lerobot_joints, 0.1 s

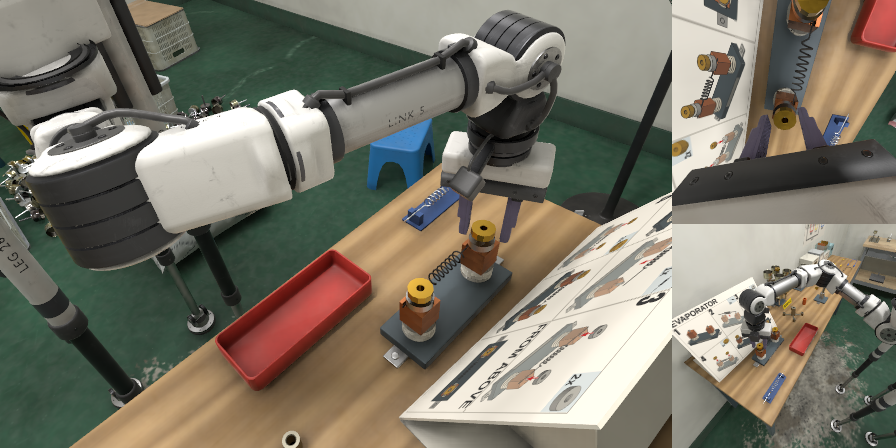R joints 24 108 -91 91 108 -89 142, 742 213 105, 0 1 -100, -97 -25 0, 39. Torso joints 530. Camera 870 -199 527, -48 53 -70, 80 60 -10
{"j1.pos": 23.7, "j2.pos": 108.1, "j3.pos": -90.6, "j4.pos": 90.5, "j5.pos": 108.2, "j6.pos": -88.9, "j7.pos": 142.2, "grip.pos": 35, "t1.pos": 530.2}

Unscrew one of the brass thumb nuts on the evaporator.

{"j1.pos": 23.7, "j2.pos": 109.5, "j3.pos": -92.0, "j4.pos": 90.6, "j5.pos": 109.6, "j6.pos": -87.5, "j7.pos": 158.7, "grip.pos": 16, "t1.pos": 529.7}
